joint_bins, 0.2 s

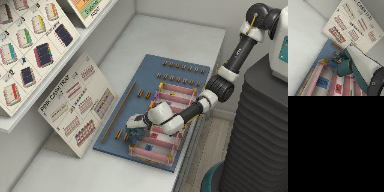R joints 32 2 64 -35 -79 67, 569 -350 88, 1 -5 -100, 40 -92 5, 8, tips 15 30 124, 16 63 125, 7 44 68, -10 41 61, -22 40 55. Torso joints 457. Base. Camera 1174 379 1261, -48 -53 -70, -72 69 -2

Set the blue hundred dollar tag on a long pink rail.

129 126 145 128 113 118 21 128 128 128 128 129 128 128 127 130 128 127 130 128 128 129 128 128 128 128
